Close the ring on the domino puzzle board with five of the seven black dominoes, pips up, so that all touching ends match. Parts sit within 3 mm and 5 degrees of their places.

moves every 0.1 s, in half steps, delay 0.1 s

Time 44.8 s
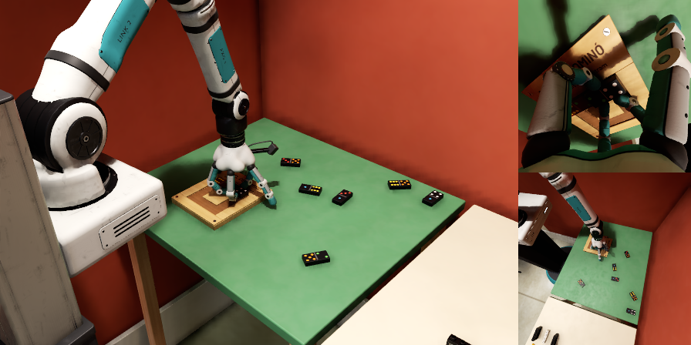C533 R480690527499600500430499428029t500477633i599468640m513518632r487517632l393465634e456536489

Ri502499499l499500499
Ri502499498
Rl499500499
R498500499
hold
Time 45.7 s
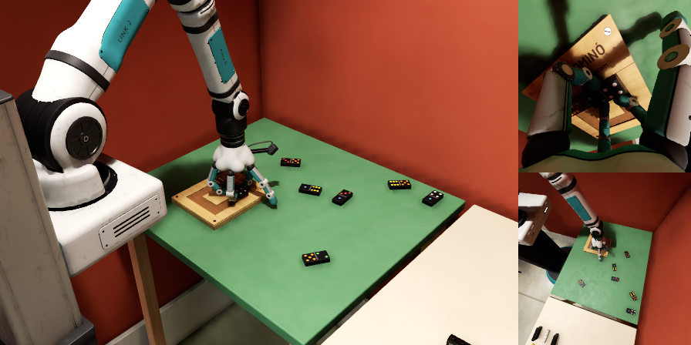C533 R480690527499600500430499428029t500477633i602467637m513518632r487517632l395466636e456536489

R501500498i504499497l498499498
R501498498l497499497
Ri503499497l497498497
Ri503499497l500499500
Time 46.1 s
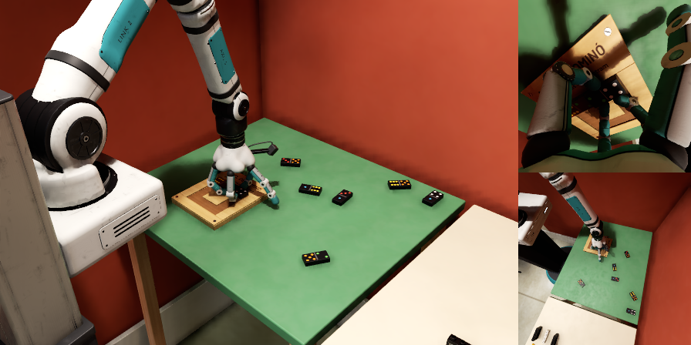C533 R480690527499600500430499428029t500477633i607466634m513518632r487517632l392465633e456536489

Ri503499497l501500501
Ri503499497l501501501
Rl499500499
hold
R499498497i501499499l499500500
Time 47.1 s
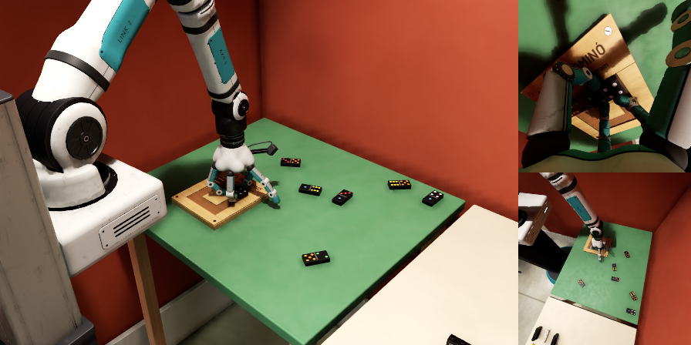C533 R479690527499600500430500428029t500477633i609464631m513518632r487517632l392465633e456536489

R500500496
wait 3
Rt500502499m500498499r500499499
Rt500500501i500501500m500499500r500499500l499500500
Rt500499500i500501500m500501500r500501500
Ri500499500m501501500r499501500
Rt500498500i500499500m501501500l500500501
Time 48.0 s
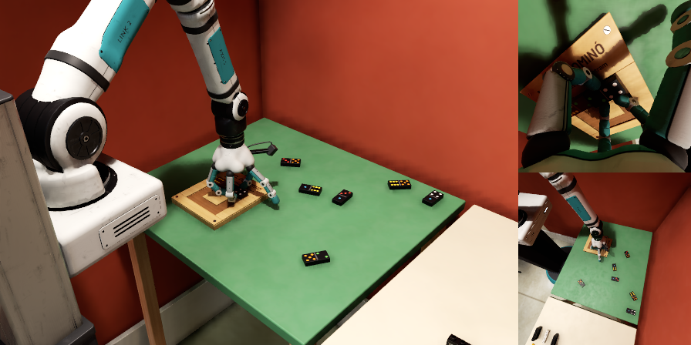C533 R479690527500600500430500428030t500477633i609465631m513519633r487518633l392465633e456536489

Rt500498500m502501500r498501500l502500502
Rt500495501m503503500r497503500l502500502
Rt500494501l501500501
hold
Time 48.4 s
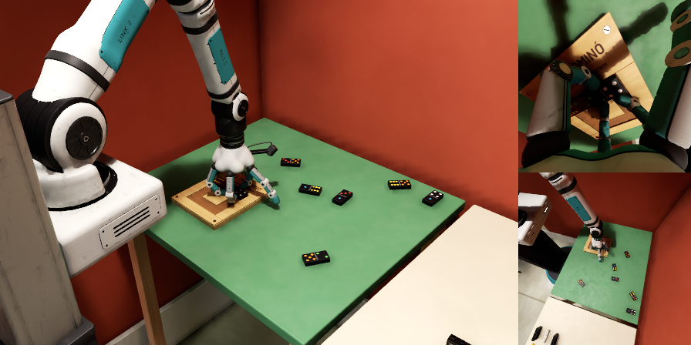C533 R479691527499600500430500428035t500474632i609464631m515520633r485520632l392465633e456536489

Rt500496501
hold
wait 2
R500498500
Rt500499501
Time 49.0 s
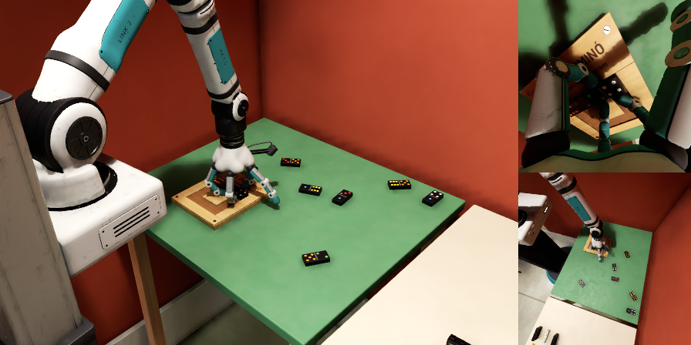C533 R479690527499600500430500428040t500471633i609464631m516522633r483522633l392465633e456536489

hold
Rt500500501
Rt500501501
Rt500501500
R500494496t500501500
R500486496
R503474497t500501500i502500499l498500499
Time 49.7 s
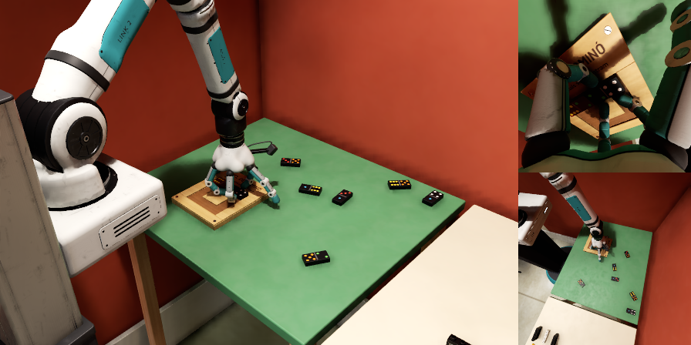C533 R479690527499600500430499428040t500471633i609464631m516522633r483522633l392465633e456536489

R508462497l497499497
R516454492500502500500t500501499i501500500l496499497
R528452485500504500500i501500500r500501500
R538456481500510500500l496499496
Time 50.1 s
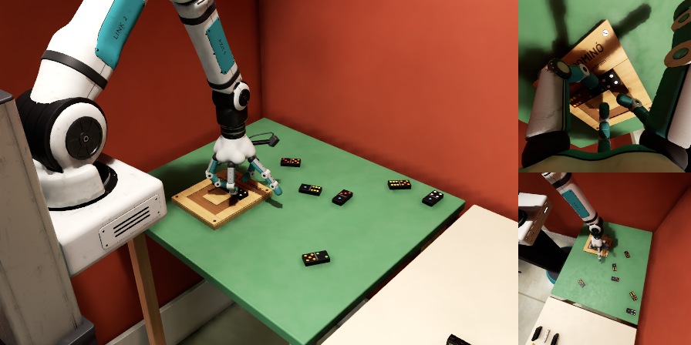C533 R481683527500600500430500429039t500472633i611464630m516522633r483522633l391465633e455531485

R548462479500516500500i502500499
R557468476500522500500
R562474471500526500500
R565478468500530500500
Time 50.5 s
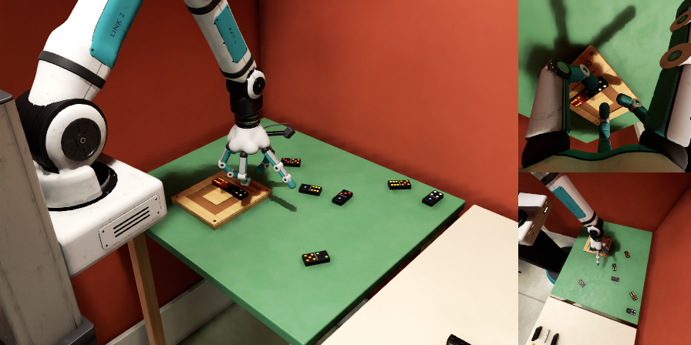C533 R491674522499600500422500437039t500472632i613464629m516522633r483523633l388464629e457527478

R570480466500532500500
R575480464501532498500
R577484460500534500500
R580488457498534499500
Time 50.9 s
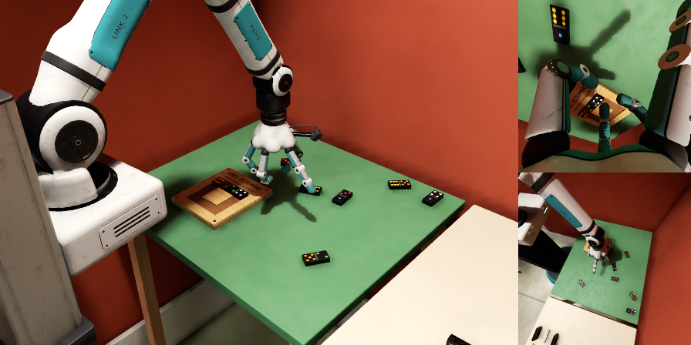C533 R506670515499600501410500457039t500472632i613464629m516522633r483523633l387464629e463526472

R584496454498534499500
R585498455501534498500
R587496456501534498500
R589494457498534499500
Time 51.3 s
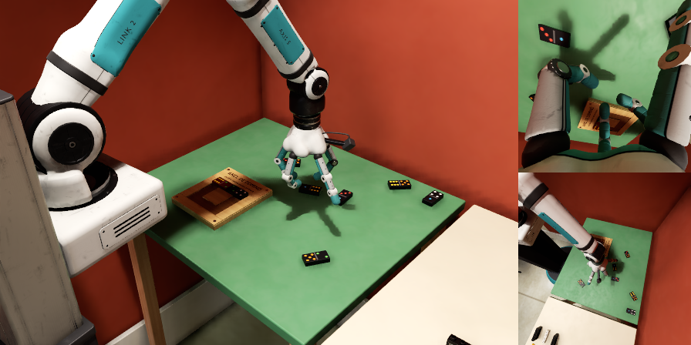C533 R525669506500600501402500482039t500472632i613464629m516522633r483523633l387464629e471529467

R588496460498534499500
R587498462501532498500
R582500462501532498500
R581500462500534500500
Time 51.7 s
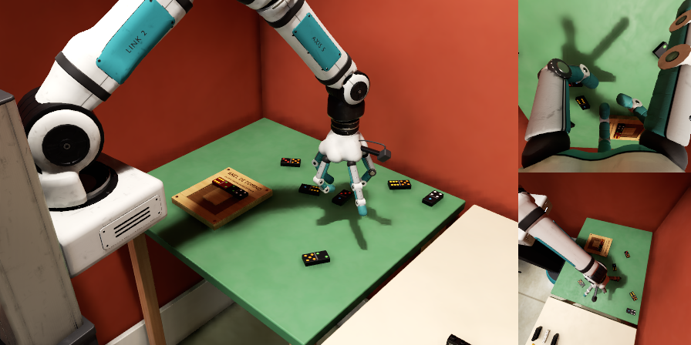C533 R545668498500600501400500508039t500472632i613464629m516522633r483523633l387464629e480535463

R577500460498534499500
R573500465499534497500
R567500469501534498500
R559500472500534500500
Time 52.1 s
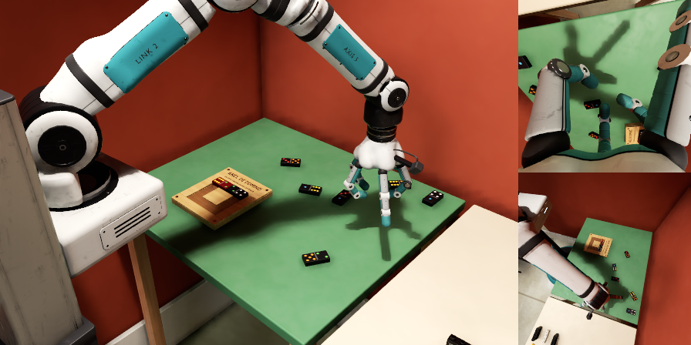C533 R562669490500600500406500533039t500472632i613464629m516522633r483523633l387464629e488543459

R553502476500534500500
R543502481499532497500
R534500481499530497500
R525498486501528498500
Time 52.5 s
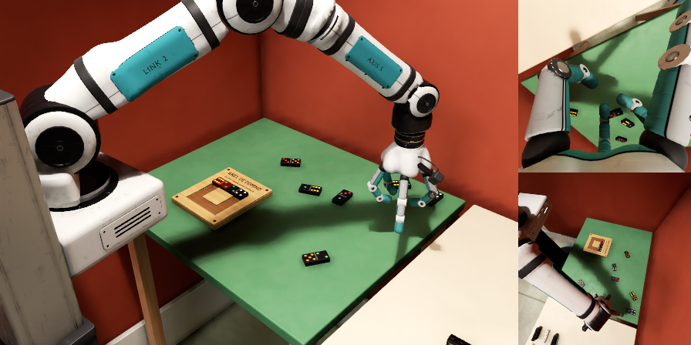C533 R574670484500600500417500556039t500472632i613464629m516522633r483523633l387464629e494550456

R515498489500524500500
R507498492500516500500
R503498497501510498500
R501496498501506498500
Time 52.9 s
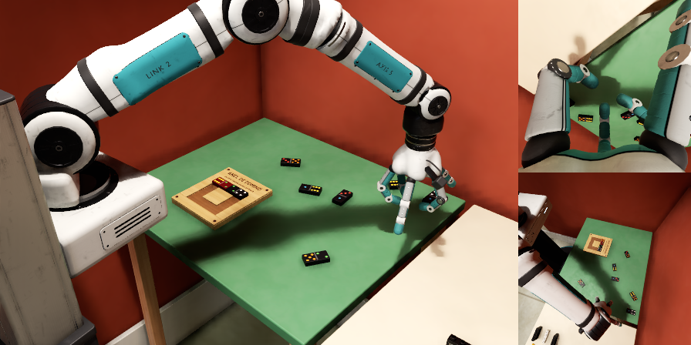C533 R578670482500600500429500570039t500472632i613464629m516522633r483523633l387464629e496553455

hold
R498498499
hold
hold
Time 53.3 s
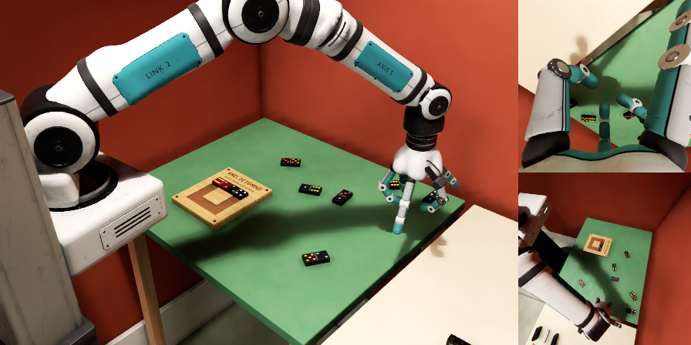C533 R579670482501600500430500572039t500472632i613464629m516522633r483523633l387464629e496553455

hold
hold
R496496500
hold
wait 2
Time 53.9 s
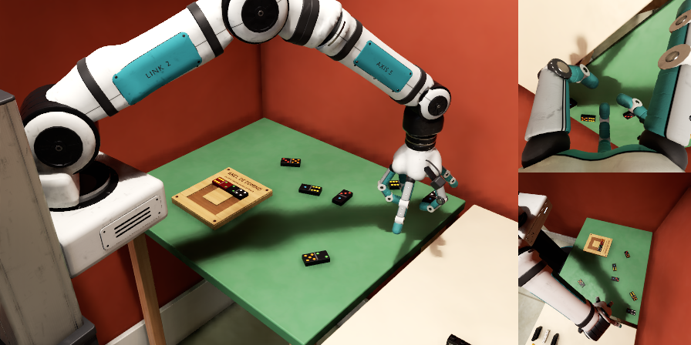C533 R578669482501600500430500572039t500472632i613464629m516522633r483523633l387464629e495553455

Rl503501502
Rl514504511
Rl515504511
Rl515505510
Rl516505509
Rl516505508
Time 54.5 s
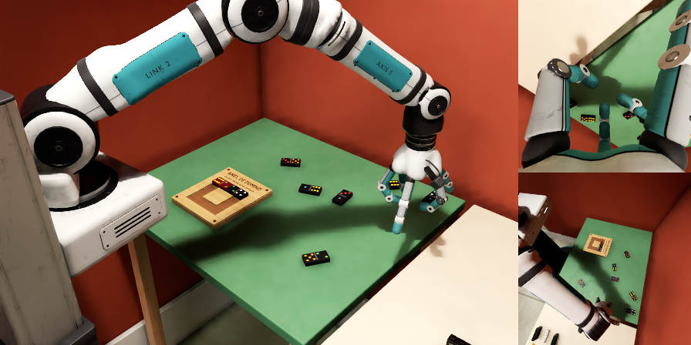C533 R578669482501600500430500572039t500472632i613464629m516522633r483523633l401468639e495553455

Rl516505507
Rl517505506
Rl517506505
Rl517506504
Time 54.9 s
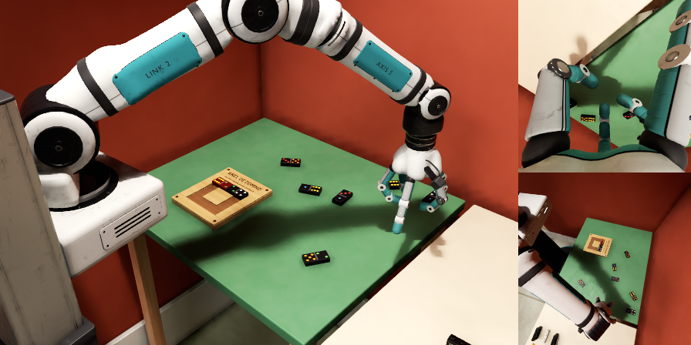C533 R578669482501600500430500572039t500472632i613464629m516522633r483523633l419474648e495553455

Rl517506503
Rl517506502
Rl517506501
Rl517505500 B506501500
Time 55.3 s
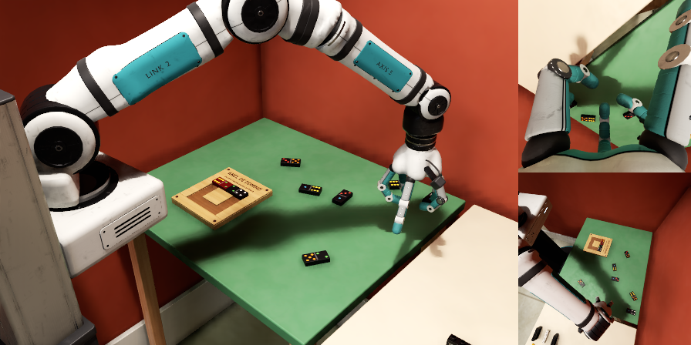C533 R578669482501600500430500572039t500472632i613464629m516522633r483523633l439480652e495553455

Rl517505499 B517502500
Rl517505498 B528503500
Rl517505497 B536504499
Rl516505496 B540505499
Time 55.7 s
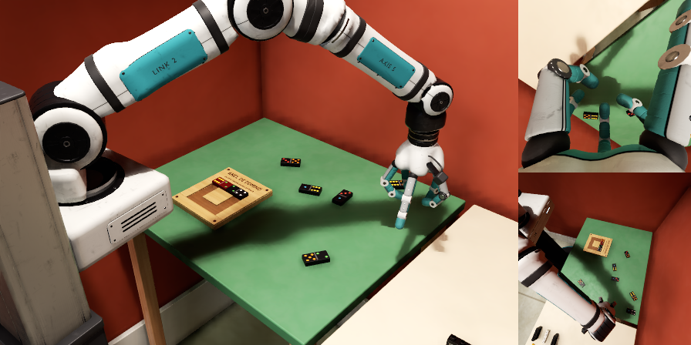C533 R582669487501600501430500572039t500472632i613464629m516522633r483523633l459486652e499553461

Rl516505495 B540505500
Rl515505494 B537505500
Rl515505493 B529504499
Rl515505492 B518502499
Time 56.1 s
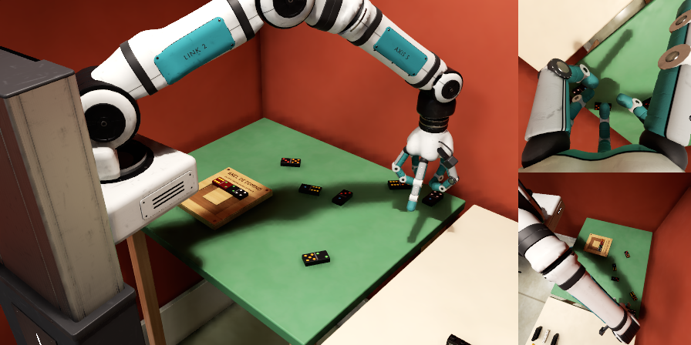C533 R591670502500600500430500572039t500473633i613464629m516522633r483523633l478492647e508553475

Rt500499500l514505492 B507500500
Rl513505491
Rl513504490
Rl512504489
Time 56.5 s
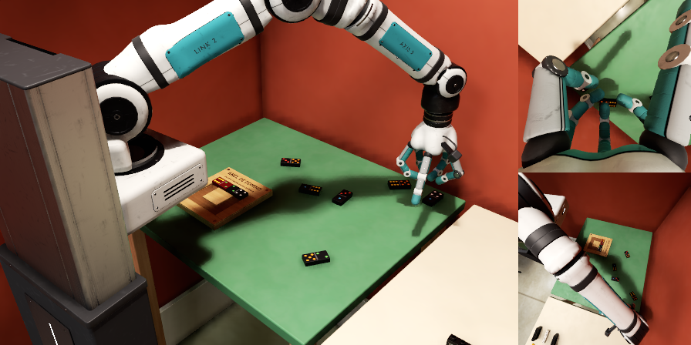C533 R594669506501600500431500572040t500472633i613464629m516522633r483523633l494498638e511552479

Rl512504489
Rl511504488
Rl510503488
Rl509503487
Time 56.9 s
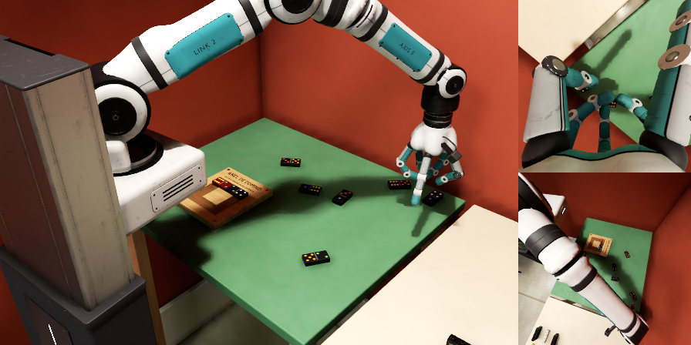C533 R594670506500600500431500572040t500472633i613464629m516522633r483523633l508503625e511553479

Rl508503487
Rl508502487
R499498502l502500497
R502500505l502500497
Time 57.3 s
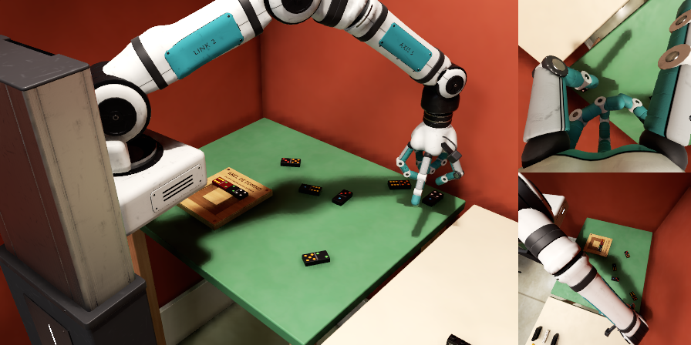C533 R594669506501600500431500572040t500472633i613464629m516522633r483523633l518506610e511553479

R505504513l501501497
R511508522
R517512527
R519516527l501500497
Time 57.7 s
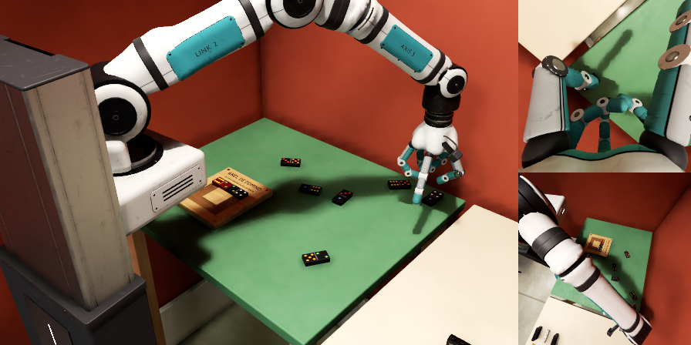C533 R595671509501600500431500572040t500472633i613464629m516522633r483523633l520507606e512556481

R517522527
R516524524
R513526521l500500498
R512526518
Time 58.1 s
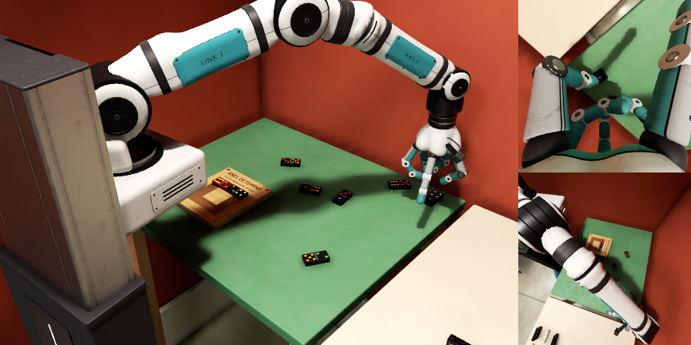C533 R600675515500600500431500572040t500472633i613464629m516522633r483523633l521507603e514565484

R511526515500500500500
R508528512l500500498
R505528509
R502526505
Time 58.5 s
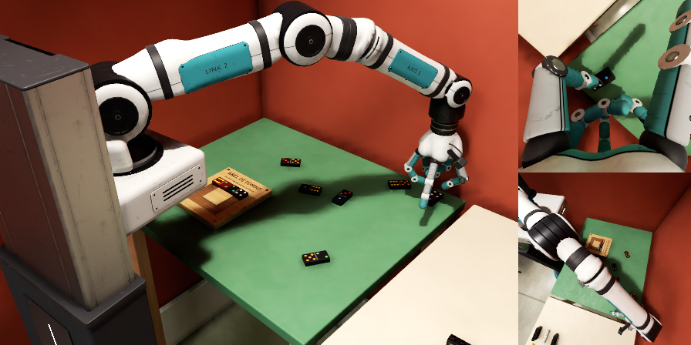C533 R603682518500600500431500572040t500472633i613464629m516522633r483523633l521507602e516575486

R501520503l500500498
R500514500
R500508500
Rl500500498
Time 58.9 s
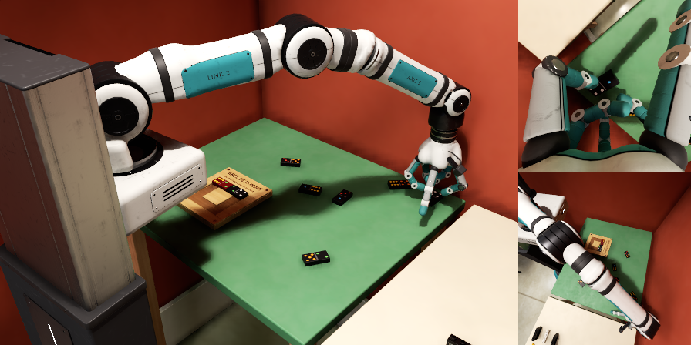C533 R603687519500600500431500572040t500472633i613464629m516522633r483523633l521507600e517580486

hold
hold
R496498498l500500499
R494502498l500500499
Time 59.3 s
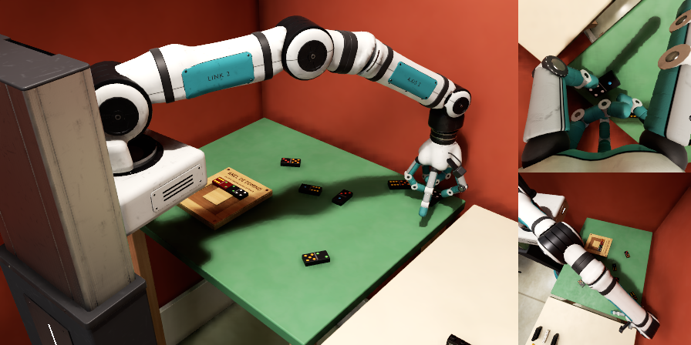C533 R603688519500600500431500572040t500472633i613464629m516522633r483523633l521507598e517581486

R494506498
R494508500l500500499
R494508500500502500500l500500499
R494508500
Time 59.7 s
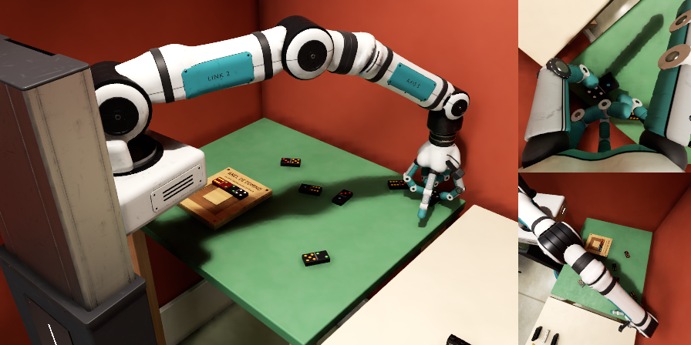C533 R603689519500600500431500572040t500472633i613464629m516522633r483523633l521507597e517581486

R494510500l500500499
R496510498l500500499
R498510499
R498510499l500500499
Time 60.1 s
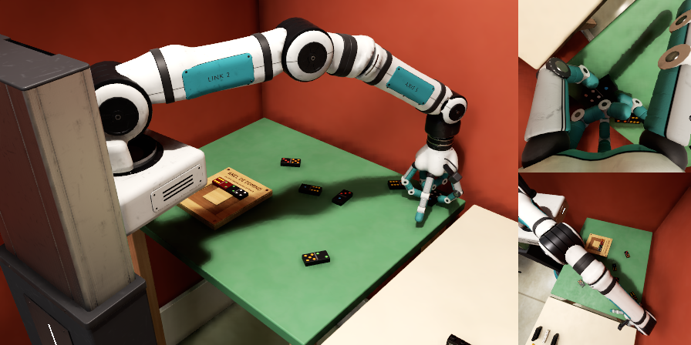C533 R602692519500600500431500573040t500472633i613464629m516522633r483523633l521507596e517582486

R496508498l500500499
R496506498
R499502497l500500499
R499502497l500500499
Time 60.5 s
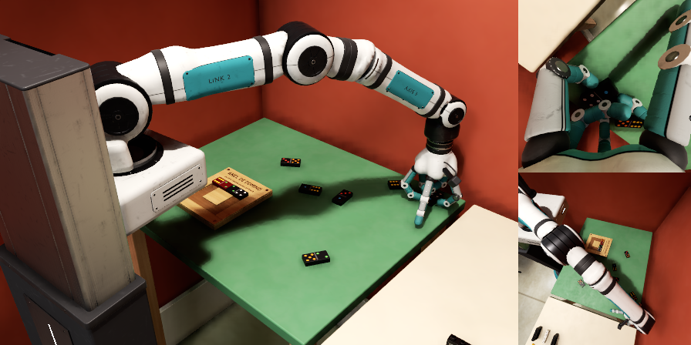C533 R602694519500600500431500573040t500472633i613464629m516522633r483523633l520507596e517584487

R499502497
R499502497l500500499
R498500499l500500499
R498502499
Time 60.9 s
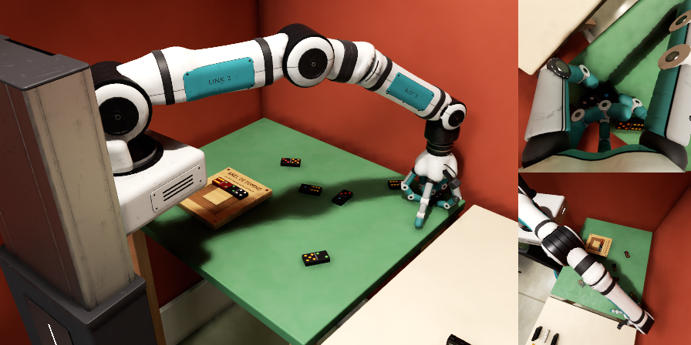C533 R602695518500600500431500573039t500473633i613464629m516522633r483523633l520507595e518585486

R497504501l500500499
R498498499
hold
hold
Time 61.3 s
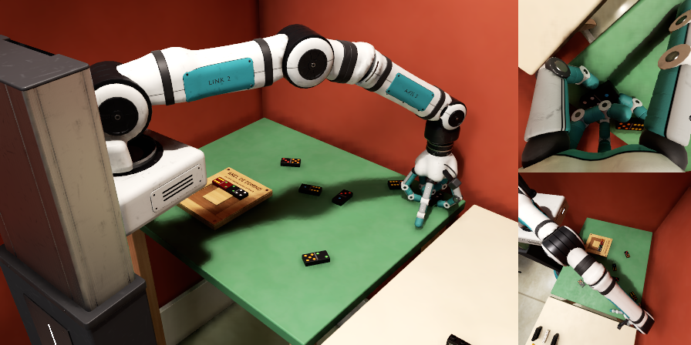C533 R602695519500600500431500573039t500473632i613464629m516522633r484523632l520507594e518585486

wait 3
Rt500502502m499499501r501499501
hold
hold
Rm499499500r501499500l500500499
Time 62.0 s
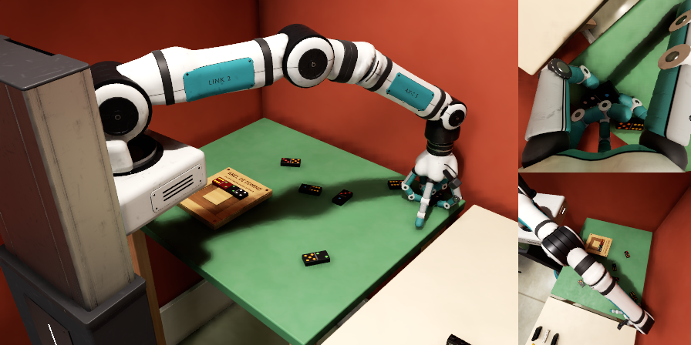C533 R602695518500600500431500573038t500474633i613464629m516522633r484522633l520507594e518585486

Rm499499501r501499501
hold
Rm499499501r501499501
Rm499499501
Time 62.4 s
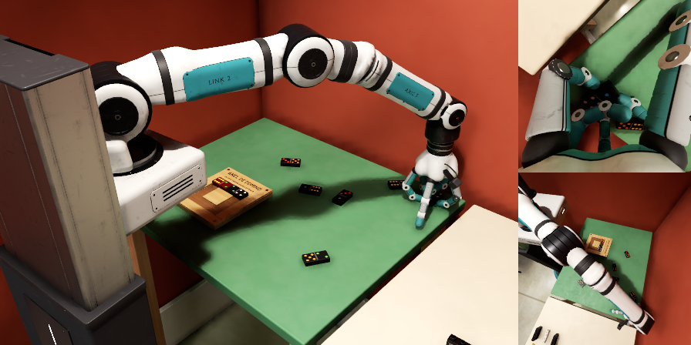C533 R602695518500600500431500573035t500475634i613464629m515521634r485521634l520507593e518585486

Rm499499500r501498500
Rm499499500
Rm499499500
hold
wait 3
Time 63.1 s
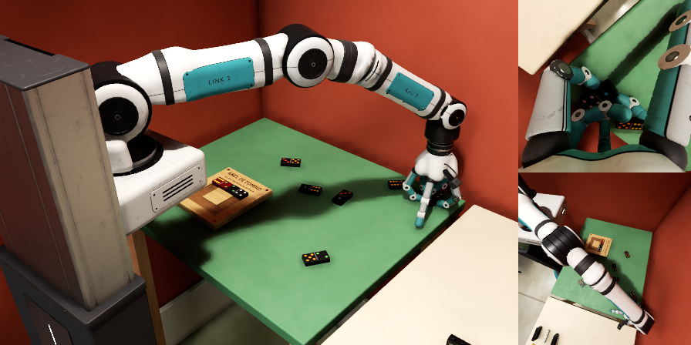C533 R602695519500600500431500573032t500475634i613464629m513519634r486519634l520507593e518585486

R498498499
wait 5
R498498499
hold
hold
hold
hold
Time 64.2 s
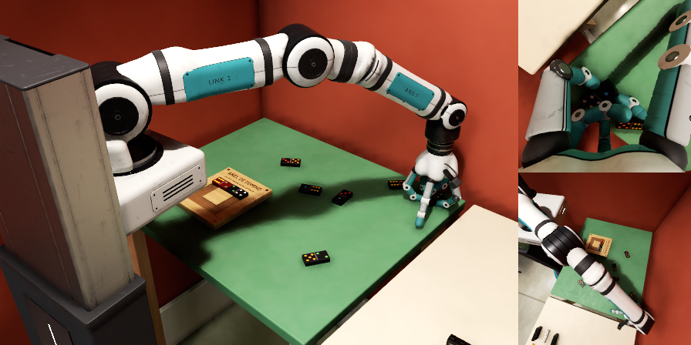C533 R602695519500600500431500573032t500475634i613464629m513519634r486519634l520507593e518585486

Rm499499500r501499500
Rt500497503
Rt500497502
Rt500502502m498497498r502497498
Rt500502502
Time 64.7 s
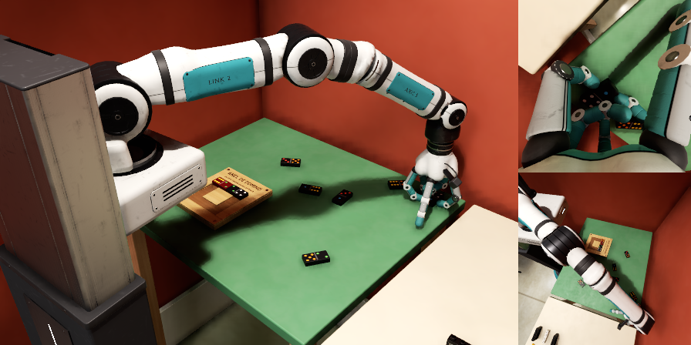C533 R602694519500600500431500573031t500474635i613464629m513518634r487518634l520507593e518585486

hold
Rt500502501m499497498r502497498
Rt500501500
hold
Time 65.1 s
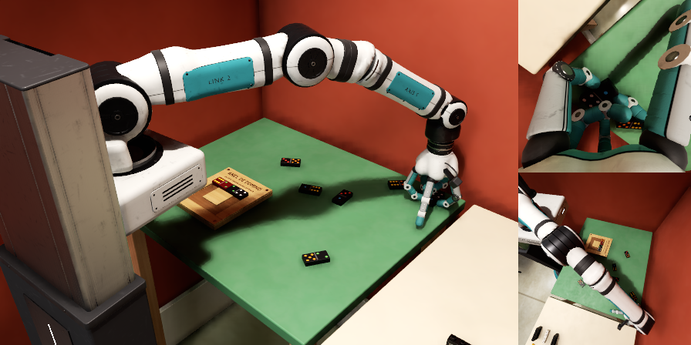C533 R602694518500600500431500573028t500476636i613464629m512517633r488517633l520507593e518584486

Rr501497498
hold
hold
hold
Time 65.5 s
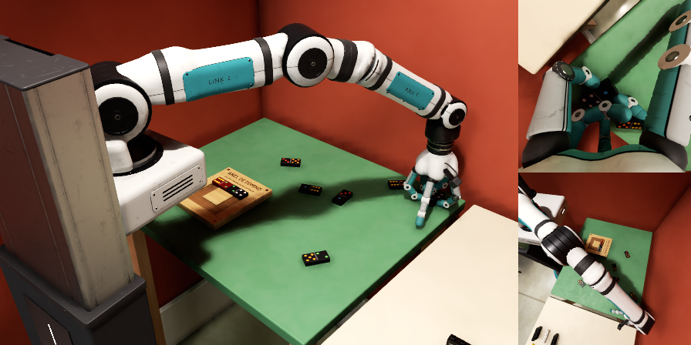C533 R602694518500600500431500573028t500475636i613464629m512517633r488517633l520507593e518585486

R496498500
R496492500
R496488498
R497484497
R493482495
